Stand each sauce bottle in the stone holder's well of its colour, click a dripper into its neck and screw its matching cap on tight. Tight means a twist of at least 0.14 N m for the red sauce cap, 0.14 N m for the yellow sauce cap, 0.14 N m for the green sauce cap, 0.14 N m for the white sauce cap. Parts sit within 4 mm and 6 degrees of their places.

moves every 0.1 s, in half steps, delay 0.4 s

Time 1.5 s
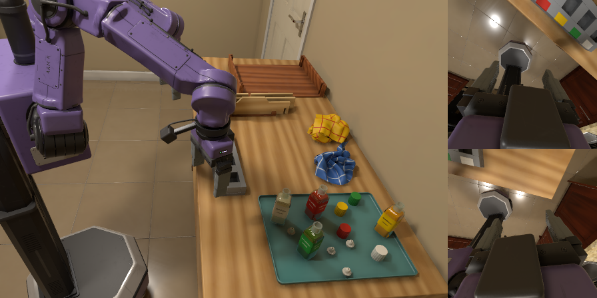C540 R501632376500600500549500413094e428553410 L466643485500600500549500413094e391561510

hold
B500500502
B500500507
B500500514
B500500521
B500500527
R500500504 L498500502 B500500533
B500500540
B500500546
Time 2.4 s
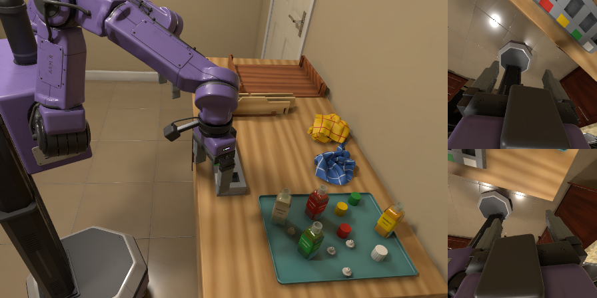C540 R503632380500600500552500414094e428553411 L465643487500600500552500414094e389561511

B500500552
L498500502 B500500557
B500500562
B500500566
R498498502 B500500570
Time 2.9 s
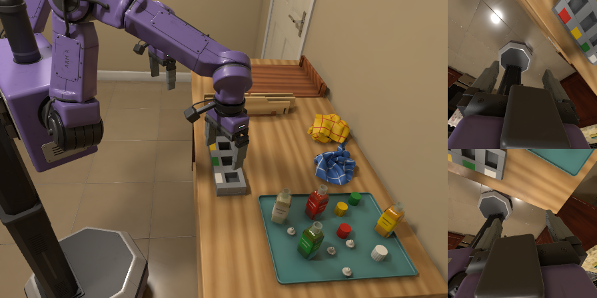C540 R511633403500600500565500424094e433553422 L456643502500600500565500424094e377561513

B500500574
B500500578
L498500502 B500500581
B500500582
R500500500 B500500584
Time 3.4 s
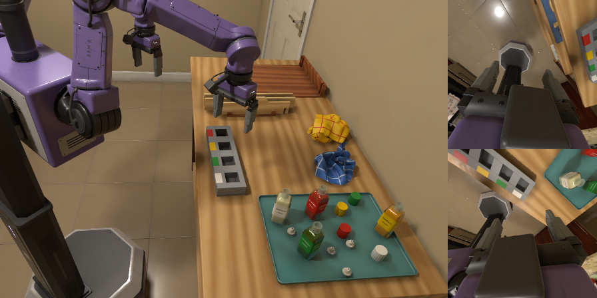C540 R516632439500600500582500443094e436553438 L438643522500600500582500443094e359561513

R500500500 B500500586
B500500586
B500500586
B500500586
B500500585
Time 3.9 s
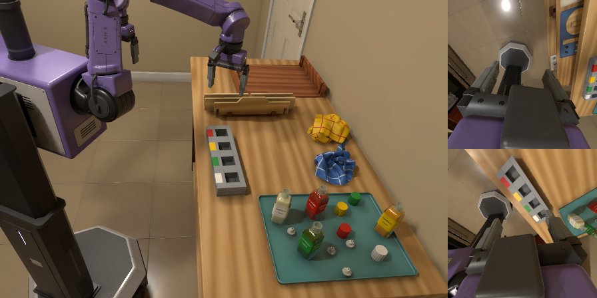C540 R511632480500600500594500467094e434553454 L413643538500600500594500467094e342561508

B500500583
B500500581
B500500579
B500500575
B500500571
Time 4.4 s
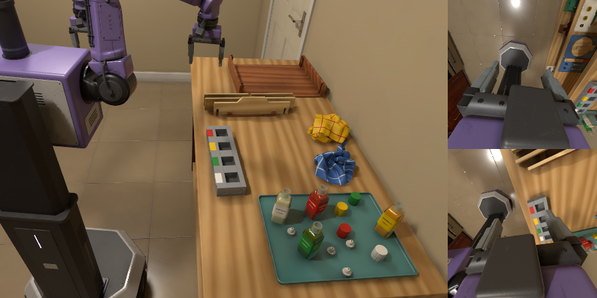C540 R492632523500600500600500499094e427553474 L381643547500600500600500499094e322561496

B500500567
B500500563
B500500558
R502500498 L502500500 B500500553
B500500547
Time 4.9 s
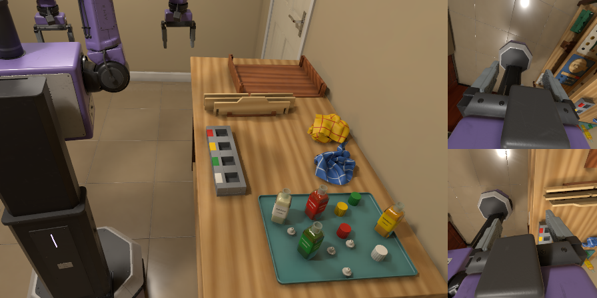C540 R461632556500600500596500529094e413553492 L348643546500600500596500529094e307561478

B500500541
B500500535
L502498500 B500500529
R502500500 B500500522
B500500515
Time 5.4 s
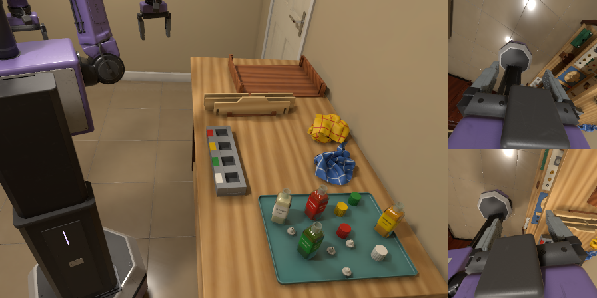C540 R438632571500600500588500547094e403553499 L329643540500600500589500547094e301561465

R504500500 L502500500 B500500508
B498500503
B493500500
B484500499
B475500499
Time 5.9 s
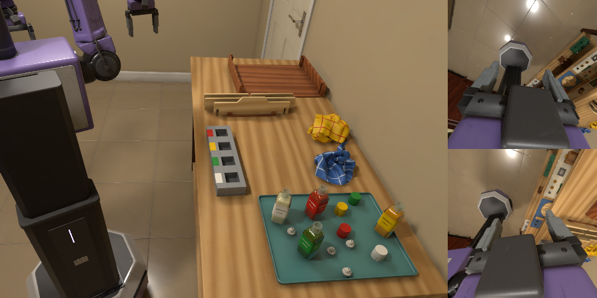C540 R429632576500600500585500553094e399553501 L322643537500600500585500553094e300561460

R503496492 B466500500
B458500500
B450500500
B444500500
B439500500
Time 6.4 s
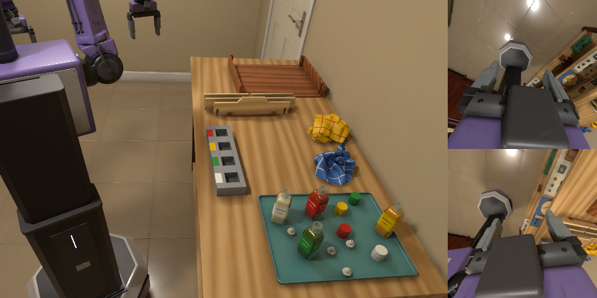C540 R433633570500600500585500553094e402553496 L326643530500600500585500553094e303561455

B435500499
B431500499
B429500500
B429500500
B430500500
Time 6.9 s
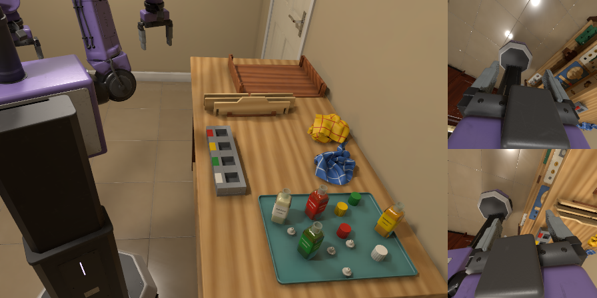C540 R448632545500600500585500553094e416553473 L341643505500600500585500553094e318561432

B432500500
B434500500
B439500500
B444500500
B450500500
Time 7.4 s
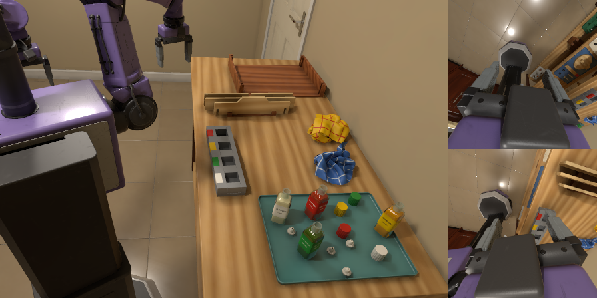C540 R471632509500600500585500553094e440553435 L364642470500600500585500553094e341561394

B457500500
B466500500
B474500500
B483500500
B492500499
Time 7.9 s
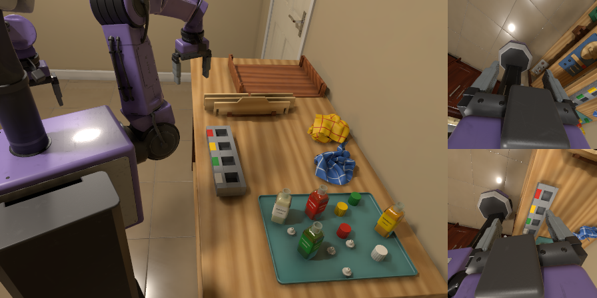C540 R486632484500600500585500553094e455553410 L379642445500600500585500553094e357561369

B499500491
B501500478
R500502502 L500502504 B500500468
R506500497 B500500470
B500500483
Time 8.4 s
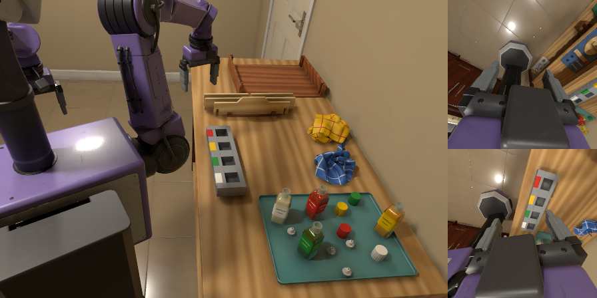C540 R491632477500600500585500553094e460553404 L384642438500600500585500553094e361561362

R500498498 L500498496
B500500499
B500500498
B500500495
B500500493
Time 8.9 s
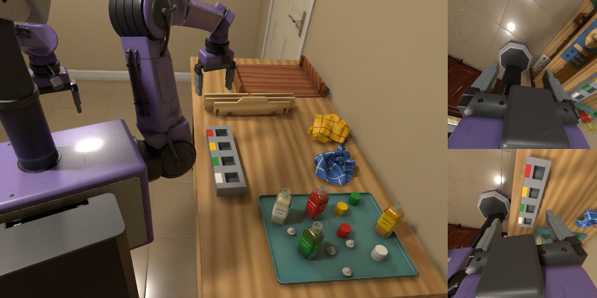C540 R502632472500600500589500545094e465553401 L392642443499600500589500545094e363561369

B500500491
B500500490
B500500489
B500500488
B500500487
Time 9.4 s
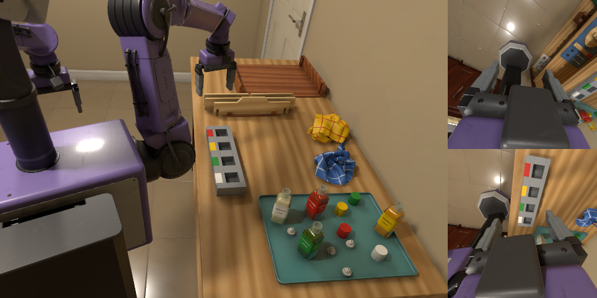C540 R503632471500600500590500544094e465553401 L393643443500600500590500544094e363561369

B500500486
B500500485
B500500484
B500500483
B500500483
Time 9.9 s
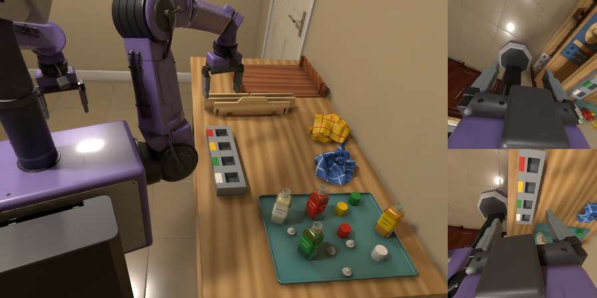C540 R510632468500600500592500540094e468553399 L398643445500600500592500540094e364561373

B500500482
R500500500 B500500482
B500500482
B500500482
B500500482
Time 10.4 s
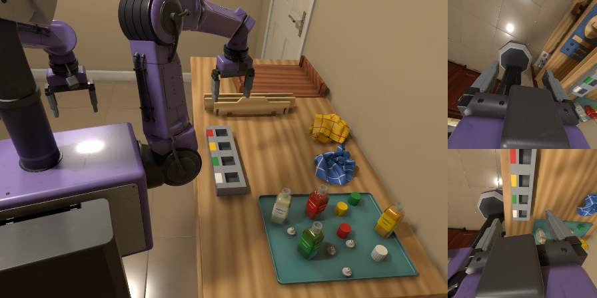C540 R517632462500600500594500534094e472553396 L404643447500600500594500534094e366561377

B500500483
B500500483
B500500483
B500500484
B500500485
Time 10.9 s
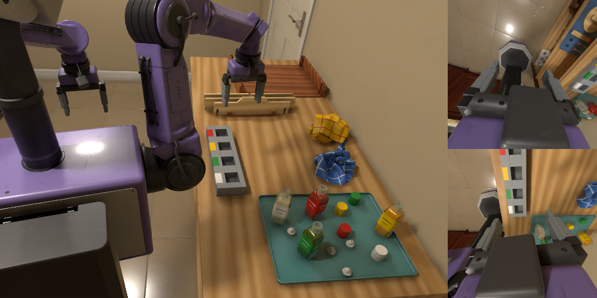C540 R524632457500600500596500528094e474553394 L411643448500600500596500528094e368561380

B500500486
B500500487
B500500488
B500500489
B500500491
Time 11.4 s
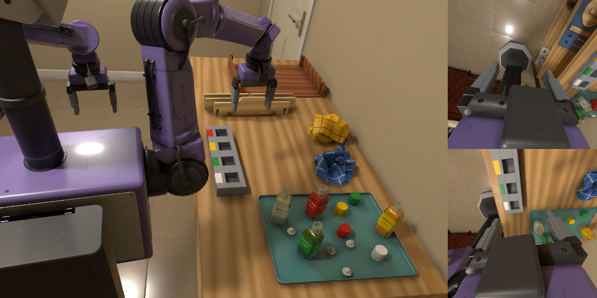C540 R531632451500600500598500522094e478553391 L417643449500600500598500522094e371561385

B500500492
B500500494
B500500495
B500500497
B500500498
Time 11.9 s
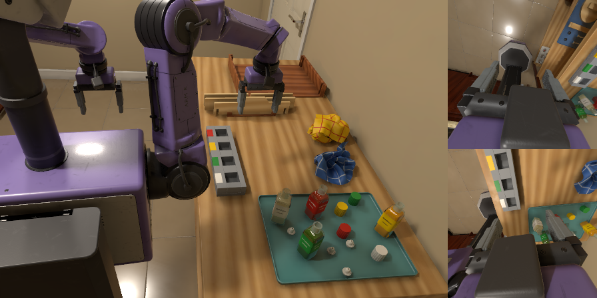C540 R535632447500600500598500518094e479553389 L421643450500600500598500518094e372561387

hold
hold
hold
hold
hold
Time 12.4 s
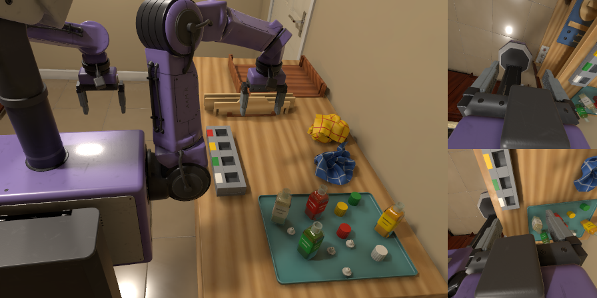C540 R536632446500600500599500517094e480553388 L423643450500600500599500517094e373561387

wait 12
R509506493500508500500e491504511
R520512484500520500472e483510528
R539524470500544500500e477518549
R554532458500568500500e488518554
R565540449500590500500e504518554
R568542446500606500500e518518550
R568540446500614500500e526520549
R565538449500618498500e528520549
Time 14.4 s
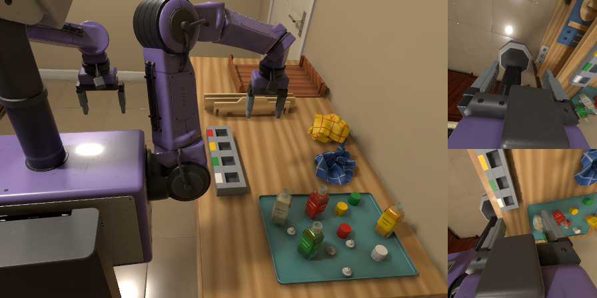C540 R540634443500600500600500505066e478554392 L422643450500600500599500517094e373561387

R561536451498618498500e532522551
R559536453498616498500e536524548
R559536455500616500500e541526546
R559536455500616500500e545528543
R559536453500618498500e549530541
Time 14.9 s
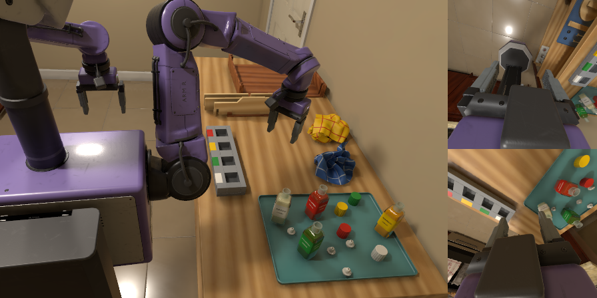C540 R555643432499600500573501432066e481558404 L423643450500600500599500517094e373561387

R561538451498616498500e558526530
R563542449500616498500
R565544449500612500500
R565546451500602498500
R559546455500584498500
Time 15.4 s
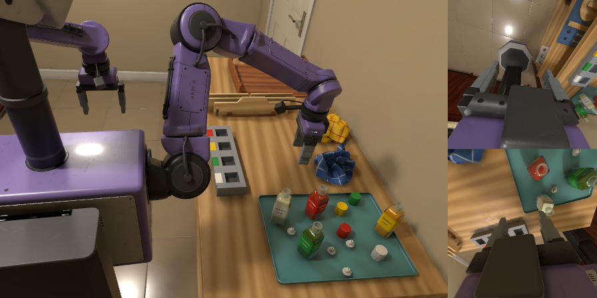C540 R568651422499600500491500400066e491564414 L423643450500600500599500517094e373561387

R542542465500560498500
R526532479500538498500e533524510
R511518491500518500500
hold
hold
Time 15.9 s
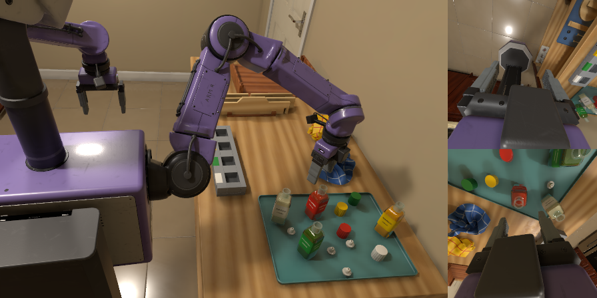C540 R582661411500600500421500439066e507571419 L423643450500600500599500517094e373561387

hold
R498510500500500498500
R498524500
R498546500
R498562500
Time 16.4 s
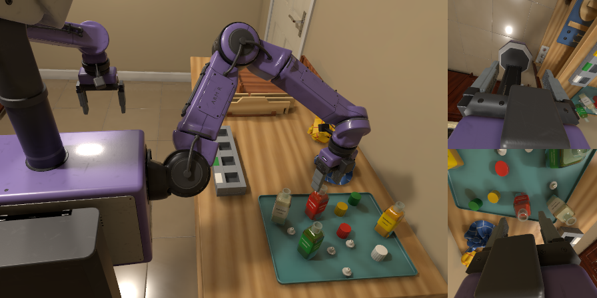C540 R586666408500600500412500453066e511574420 L423643450500600500599500517094e373561387

R500566498
R500560498
R500544498
R498528500
R498514500
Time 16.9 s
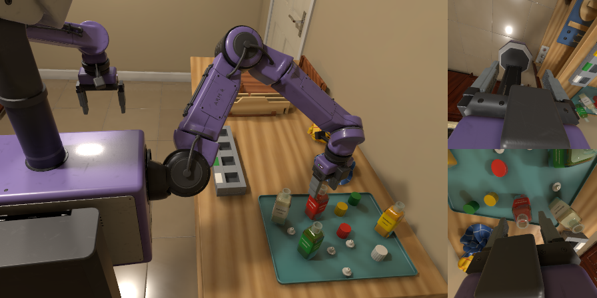C540 R585676408500600500411500454066e515577421 L423643450500600500599500517094e373561387

hold
hold
R500500500500500500460
R500500500500500500460
R500500500500500500460
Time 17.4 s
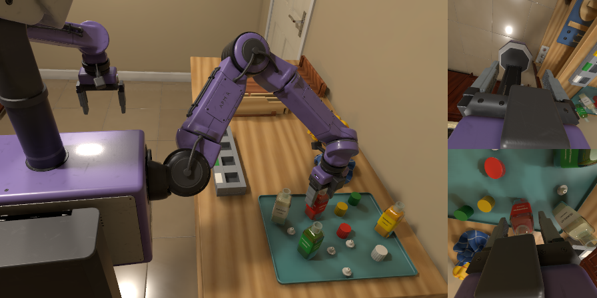C540 R585682408500600500411500453066e518579421 L423643450500600500599500517094e373561387

R500500500500500500490
R500500500500500500490e499504506
R500500500500500500490
hold
hold
hold
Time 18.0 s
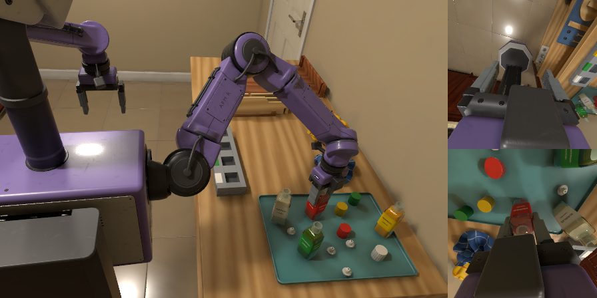C540 R585682408500600500411500453044e518579421 L423643450500600500599500517094e373561387

hold
R498486502
R495472507
R481452526500496500500
R463440548500490500500
R443438581500478500500
R427450603500468500500e409480512
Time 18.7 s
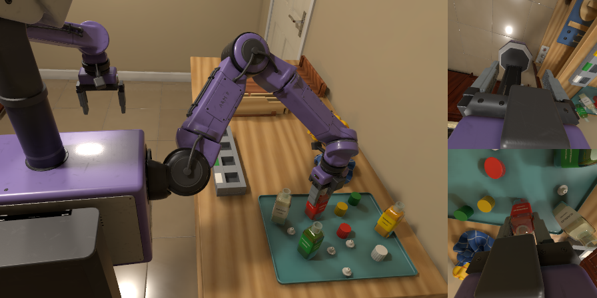C540 R585682408500600500411500453044e517580422 L423643450500600500599500517094e373560388

R414466616500460500500e407488512
R411480621500454502500e411494512
R409488621500448502500e420496507
R407492621502446502500e428500504
R405494621502442502500
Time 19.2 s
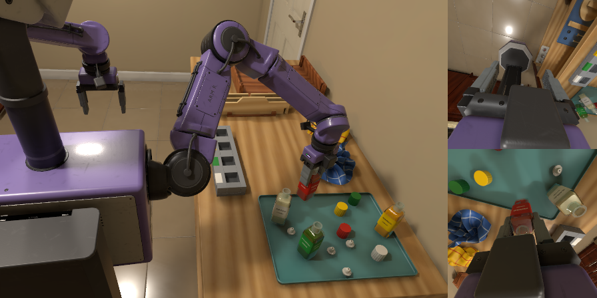C540 R577671421501600500417500444044e503574423 L423643450500600500599500517094e373561388

R403492619502442500500
R401492620500440500500
R400492618500442500500e452512503
R398494616500444502500e458516507
R398496616502446502500e465520510
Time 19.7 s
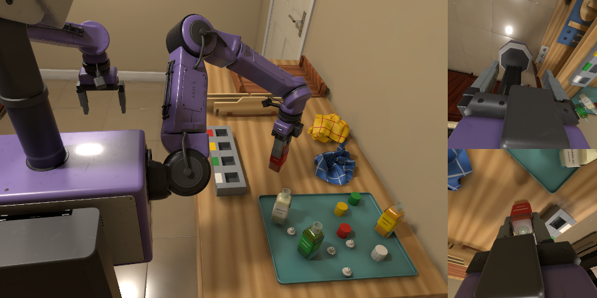C540 R556668447500600500445500417044e485574425 L423643450500600500599500517094e373561387

R398496614502450502500e471522511
R399498610502454502500
R410502595500464502500
R424506579502474500500
R446512556502484500500
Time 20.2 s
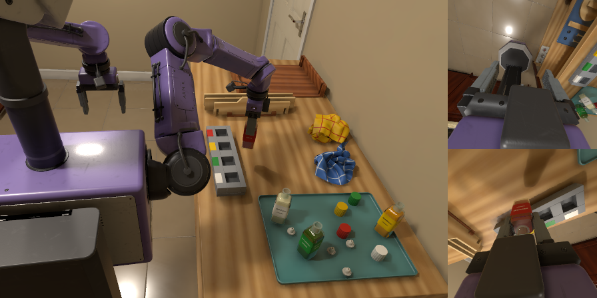C540 R532667476500600500490500401044e473577426 L423643450500600500599500517094e373561387

R466514536502490500500
R484510516500494502500
hold
hold
hold
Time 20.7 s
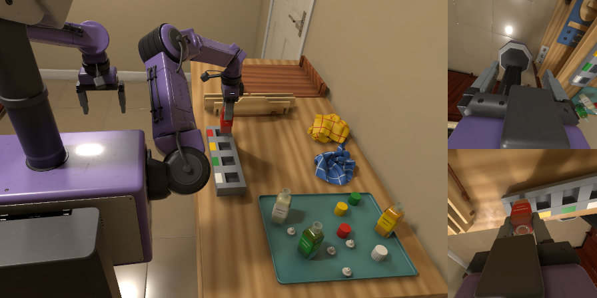C540 R514669494500600500512500401044e470583429 L422643450500600500599500517094e373561387

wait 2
R500504500
R500512500
R500516500
R500518500
R500520500
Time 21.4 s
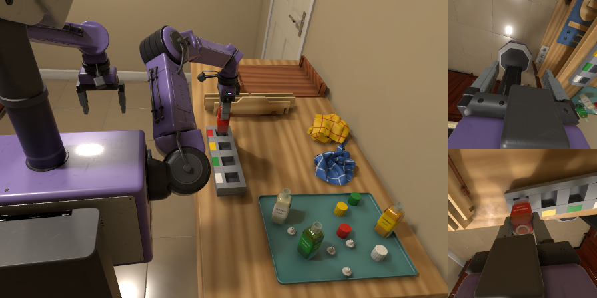C540 R513670495499600500514500401044e471583430 L423643450500600500599500517094e373561387

R500524500
R498526500e493516509
R498526498
R498520500
R500514500
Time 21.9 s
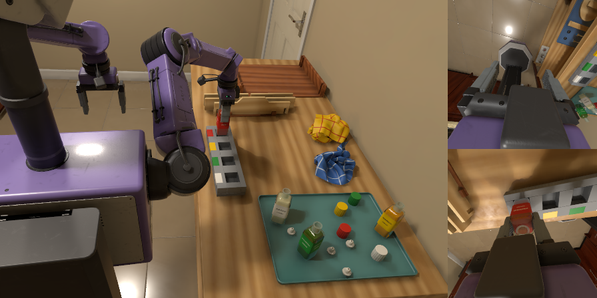C540 R513674495499600500514500401044e471585431 L423643450500600500599500517094e373561387

hold
hold
R500500500
hold
hold
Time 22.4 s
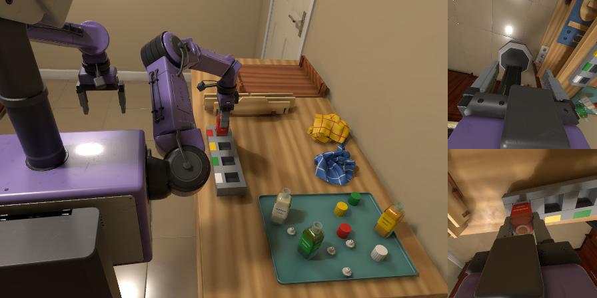C540 R513679495499600500514500401044e471588433 L423643450500600500599500517094e373561387

R500502500500502500522
hold
hold
hold
R500492498
R500480498
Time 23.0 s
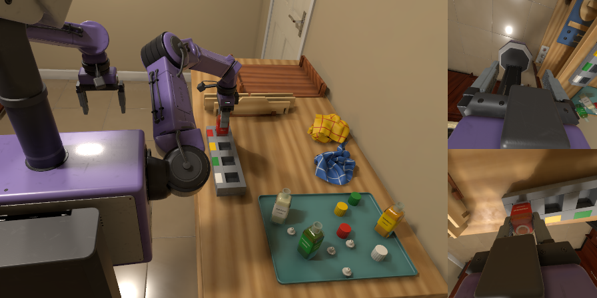C540 R513679495500600500514500401066e471588433 L423643450500600500599500517094e373561387

R500454498
R502424498
R520404482500502500500
R552402458500508500500e510450465
R583424432500514500500
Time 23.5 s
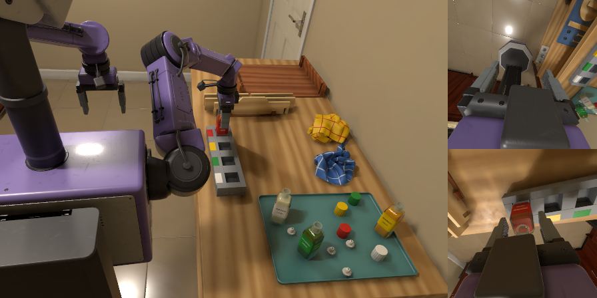C540 R513676495499600500513500401066e471586432 L423643450500600500599500517094e373561387

R605456414500520500500
R616484405500524500500
R620498402498528500500e543480491
R618504402498530500500e548488497
R618506402498532498500e554492500
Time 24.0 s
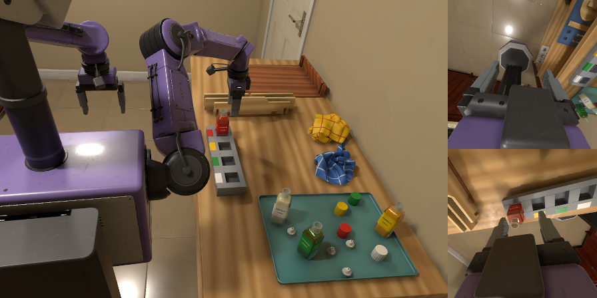C540 R526658485500600501506501400066e474576425 L422643450500600500599500517094e373561387

R620506400500534498500e562494497
R620506400500536498500e568498498
R622506400500538498500e574502498
R620504402498538498500e580506495
R620504402498538498500e586510493
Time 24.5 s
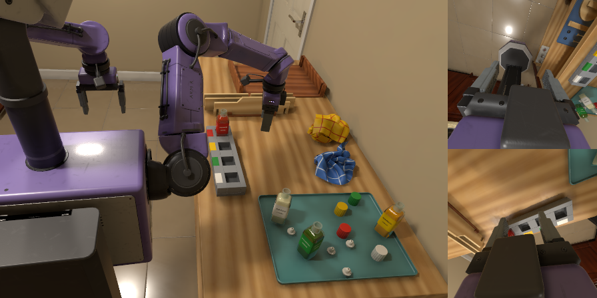C540 R550658466499600500486500401066e483573424 L422643450500600500599500517094e373561387

R620504402500538500500e589516490
R620504400500538498500
R622504400500538498500
R622504400500536498500
R622506402500536498500
